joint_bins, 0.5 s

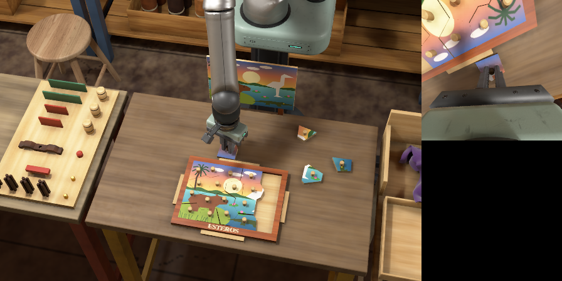R joints 17 43 17 110 -24 30 37, 524 -25 21, 0 0 -100, -34 -94 0, 12. Torso joints 587. Base. Camera 1502 222 1480, -55 -17 -81, -22 97 -5

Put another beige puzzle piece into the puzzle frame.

130 123 130 130 130 131 127 19 128 128 128 128
